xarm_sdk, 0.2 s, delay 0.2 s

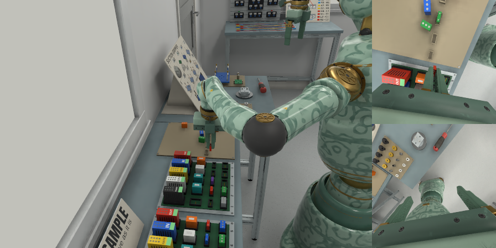R 393 -123 304, 0 0 -100, 0 -100 0, 110. L 390 426 60, 2 0 -100, -80 -60 -1, 6. Base. Camera -103 999 621, 62 -58 -53, -71 -70 -6
right.set_servo_cartesian([392.8, -122.5, 304.1, -180.0, 0.1, 0.0])
right.set_gripper_position(850)
left.set_servo_cartesian([389.8, 426.1, 60.5, -179.4, -0.8, -53.5])
left.set_gripper_position(44)
base.move(0.0, 0.0, 0.0)

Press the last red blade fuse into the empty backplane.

right.set_servo_cartesian([392.8, -122.4, 304.1, -180.0, 0.1, 0.0])
left.set_servo_cartesian([351.2, 456.8, 42.3, -179.8, -0.3, -53.5])
left.set_gripper_position(0)
base.move(0.0, -0.1, 0.0)
